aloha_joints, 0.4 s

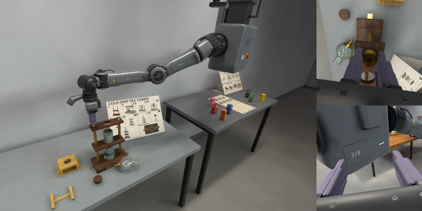R joints 53 71 -58 131 -30 78 -120, 227 -136 625, -71 70 10, 70 71 4, 81. L joints 42 45 37 33 40 -91 154, 359 811 304, -1 0 -100, 94 -35 -1, 26. Torso joints 549. Base. Camera -353 1162 757, 57 -70 -42, -76 -65 5
[0.726, 0.784, 0.649, 0.571, 0.702, -1.590, 2.682, 0.27, 0.923, 1.245, -1.020, 2.278, -0.524, 1.363, -2.086, 0.86, 0.549, 0.000, 0.000, 0.000]

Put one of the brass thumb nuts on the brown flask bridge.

[0.728, 0.782, 0.657, 0.561, 0.694, -1.575, 2.685, 0.00, 0.923, 1.245, -1.020, 2.278, -0.524, 1.363, -2.085, 0.86, 0.548, 0.000, 0.000, 0.000]
